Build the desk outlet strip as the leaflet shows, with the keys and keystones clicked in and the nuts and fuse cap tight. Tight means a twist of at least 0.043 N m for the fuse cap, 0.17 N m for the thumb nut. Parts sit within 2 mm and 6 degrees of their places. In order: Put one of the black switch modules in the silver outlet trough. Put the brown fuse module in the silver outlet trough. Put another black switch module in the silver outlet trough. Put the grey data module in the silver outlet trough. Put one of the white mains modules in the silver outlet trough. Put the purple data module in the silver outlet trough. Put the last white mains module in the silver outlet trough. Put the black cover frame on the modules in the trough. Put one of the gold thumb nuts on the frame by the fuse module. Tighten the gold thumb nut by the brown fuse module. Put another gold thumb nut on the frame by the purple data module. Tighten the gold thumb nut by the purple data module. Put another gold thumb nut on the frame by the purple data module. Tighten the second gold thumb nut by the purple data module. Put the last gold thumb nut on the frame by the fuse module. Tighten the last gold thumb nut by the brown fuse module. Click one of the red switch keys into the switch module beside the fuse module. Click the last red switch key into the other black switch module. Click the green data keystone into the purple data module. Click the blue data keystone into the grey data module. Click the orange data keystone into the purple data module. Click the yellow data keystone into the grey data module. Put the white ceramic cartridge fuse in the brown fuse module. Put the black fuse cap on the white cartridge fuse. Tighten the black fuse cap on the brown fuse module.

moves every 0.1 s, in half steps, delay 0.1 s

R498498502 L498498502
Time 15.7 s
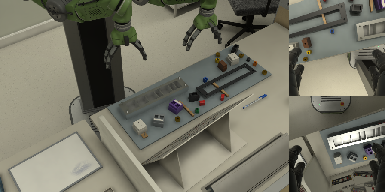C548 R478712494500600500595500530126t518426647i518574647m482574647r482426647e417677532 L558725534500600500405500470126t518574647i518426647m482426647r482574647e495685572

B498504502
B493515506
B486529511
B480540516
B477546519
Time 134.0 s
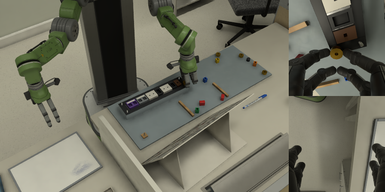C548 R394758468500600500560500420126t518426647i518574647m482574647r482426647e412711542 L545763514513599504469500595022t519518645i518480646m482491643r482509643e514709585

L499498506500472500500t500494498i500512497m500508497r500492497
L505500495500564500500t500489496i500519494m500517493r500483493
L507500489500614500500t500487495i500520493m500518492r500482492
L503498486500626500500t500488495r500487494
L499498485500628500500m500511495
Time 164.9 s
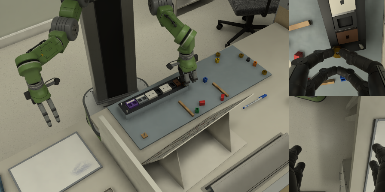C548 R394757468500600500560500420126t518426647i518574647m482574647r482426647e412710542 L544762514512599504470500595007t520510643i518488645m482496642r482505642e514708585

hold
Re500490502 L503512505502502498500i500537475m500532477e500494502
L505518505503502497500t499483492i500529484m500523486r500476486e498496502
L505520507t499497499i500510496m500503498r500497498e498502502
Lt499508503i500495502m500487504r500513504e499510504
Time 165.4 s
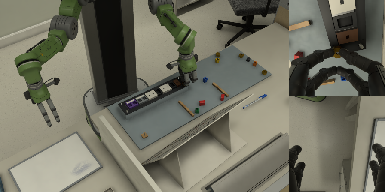C548 R394758468500600500560500420126t518426647i518574647m482574647r482426647e412709542 L544762514513599504470500595007t520510643i518487645m482495643r482505643e514707585

L505520507502494498500t499510504i500492502m500485504r500514504
L505520507502488498500t499511504i500491502
L504518509502484498500t498513505i500490503
L504518509502484498500t498514505
Lt498515506i500500501r500501500
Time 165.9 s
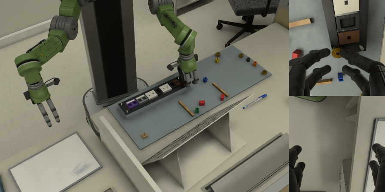C548 R394758468500600500559500420126t518426647i518574647m482574647r482426647e412709542 L544762514512599505461500592019t519513643i518478647m482481646r482519647e515706584

L504518509501496496500t498516506i500502500
Lt498517507
Lt499518507
Lt500513505i500504499m500503500r500497500
Lt500507503i500506500m500505500r500495500
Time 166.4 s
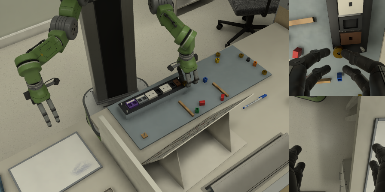C548 R394758468500600500559500420126t518426647i518574647m482574647r482426647e412709542 L544762514512599505459501591018t518515645i518480647m482481647r482519647e515706584

Lt500506502r500495500
Li500505500m500505500r500494500
Li500501500m500505500
Lt500496500i500518492m500516493r500483493
Lt500484494i500534480m500531482r500469481
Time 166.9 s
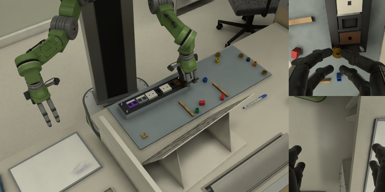C548 R394757468500600500560500420126t518426647i518574647m482574647r482426647e412709542 L544762514512599505459500591012t519513643i518485647m482490646r482510646e515706584

L504518509502500498500t500475487i500544468m500538471r500461470
L504520509502502498500t499477488i500540474m500531478r500469477
L506530512505510497500t499476487i500539473m500531478r500469477
L509540514505518497500t499475486i500540472m500532477r500468476
L509542514507524497500
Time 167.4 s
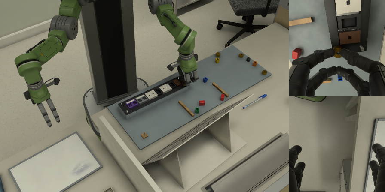C548 R394757468500600500559499420126t518426647i518574647m482574647r482426647e412709542 L544762514513599504464501593008t520512643i518488645m482495642r482504642e514707584

L509542514507526497500
L510542512507528497500
L508542512507528497500
L508542512507528495500
L508542512507528495500
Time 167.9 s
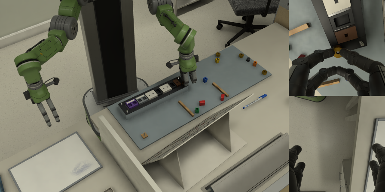C548 R394757468500600500559499420126t518426647i518574647m482574647r482426647e412709542 L545762513514599501485501599008t520512643i518488645m482495642r482504642e514708585

L508542512507528497500
L508542512507526497500
L508542512505518495500
L507542514505510495500
L507542514
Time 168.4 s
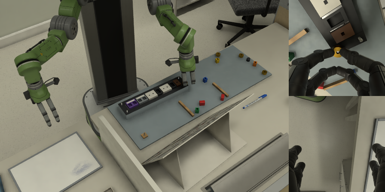C548 R394757468500600500559499420126t518426647i518574647m482574647r482426647e412709542 L545762513514599499499501600008t521512643i518488645m482495642r482504642e514709586

L507542514507504497500
hold
hold
L509548514t497477487i500540473m500531478r500469477
L509554516509504496500t498483492i500531482m500522486r500478486
Lt498496500i500511496m500503499r500498499
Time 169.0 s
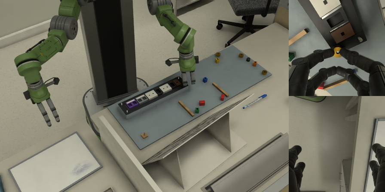C548 R394757468501600500559499420126t518426647i518574647m482574647r482426647e412709542 L545762513514599499500501600008t521512642i518488645m482495642r482504642e514709586

L509554516507498495500t498506504i500495502m500487504r500513504
L508554518507470497500t498509505i500493503m500486504r500515504
L507554522507438495500t498511506i500493503
L507552524507420495500t497513507i500492504
L505552524507420495500t498515508i500492506
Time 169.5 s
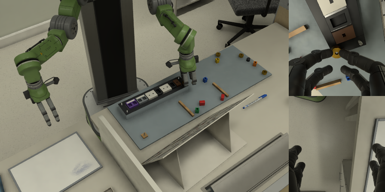C548 R393757469501600499559499420126t518426647i518574647m482574647r482426647e412709542 L545763515513599504472499596013t519510640i518481645m482482646r482518647e515707584

L505548515505446495500t499515508i500499501m500502499r500497499
L506546512505476495500t500507506i500511497m500510497r500490497
Lt500501503i500520492m500517493r500482493
L506546508t500498503i500521491m500519493r500481492
Lt500499504m500512495r500487495
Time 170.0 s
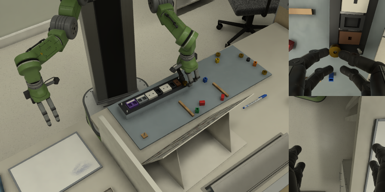C548 R394757469500600499560499420126t518426647i518574647m482574647r482426647e412709542 L544764516511599509445499583014t518509638i518479647m482492642r482508643e515705583

L506544508t500496503i500524490m500511495r500489495
Lt500487498i500537480m500523486r500477486
L506546508t500482494i500543473m500529479r500470479
L507556504506506493500i500544472m500530479
L510566502508514494500r500470479
L510566500508520494500m500529480
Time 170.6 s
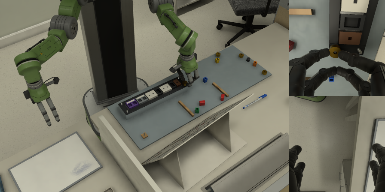C548 R393757469501600499559499420126t518426647i518574647m482574647r482426647e412709542 L544764516512599508448499586013t518509637i518480646m482495641r482505642e515706583

L508506494502500500500i500543474
hold
L507510495500492498500
Lt501475487i500535477m500530479r500469478
hold
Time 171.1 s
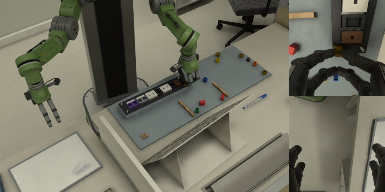C548 R394757468500600500560500420126t518426647i518574647m482574647r482426647e412709542 L545763515510599508451498587009t518514642i518489643m482495641r482505642e515705583

L500498502500500500500
hold
L502500500
hold
hold
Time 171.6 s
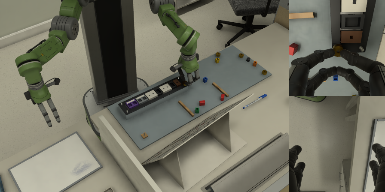C548 R394757468500600500559500420126t518426647i518574647m482574647r482426647e412709542 L545762515510599508451498587008t518513643i518488644m482495641r482505642e515705583

L500498502500500500500
hold
hold
hold
L500500502t500476486m500529480r500470479
